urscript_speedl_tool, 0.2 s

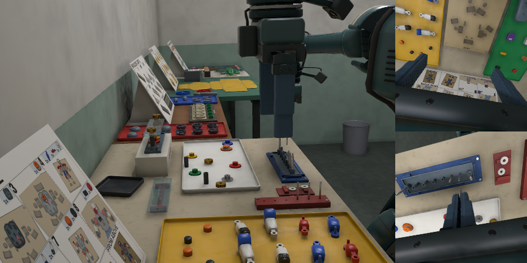R 229 289 1095, 0 100 0, 2 0 -100, 3. L 94 124 527, 0 100 0, -1 0 -100, 110. Base. Camera 429, -1 26 97, 100 4 0

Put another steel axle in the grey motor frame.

speedl(in_tool([0.034, -0.157, 0.030, 0.00, 0.00, 0.00]), a=5) # right
rq_move(255) # right
speedl(in_tool([0.000, 0.000, 0.000, 0.00, 0.00, 0.00]), a=5) # left
rq_move(0) # left
set_base([0.000, 0.000, 0.00])
